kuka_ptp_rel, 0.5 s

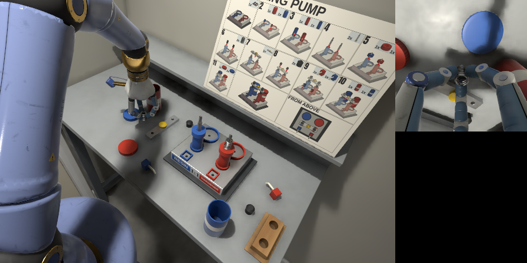R joints -24 36 0 94 0 50 26, 514 203 46, 0 0 -100, 100 -4 0, 15, tips 0 -14 146, 13 8 146, -14 8 146. Torso joints 530. Base. Camera 105 -231 589, 61 32 -73, 54 -84 8

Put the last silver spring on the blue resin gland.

PTP_REL {A1 0.42, A2 -6.61, A3 0.03, A4 -4.53, A5 0.04, A6 11.13, A7 -0.44}
GRIP(0.4)
